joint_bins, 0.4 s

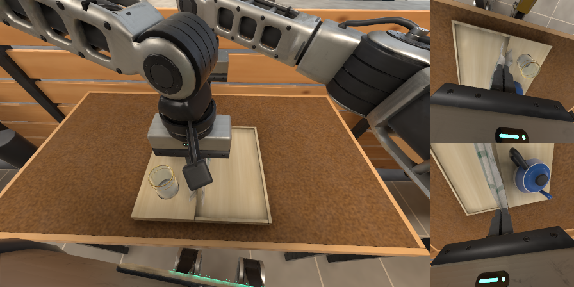R joints 90 -8 -80 59 85 -98 60, 474 93 171, 0 0 -100, -11 99 0, 2. L joints 114 29 -103 133 105 -76 106, 269 69 170, 0 0 -100, -11 99 0, 2. Torso joints 385. Base. Head 9 52. Camera 114 11 452, 62 9 -78, 15 -99 0

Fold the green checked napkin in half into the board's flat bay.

108 155 129 158 122 147 129 13 114 92 115 108 116 128 143 4 128 128 128 128 128 128
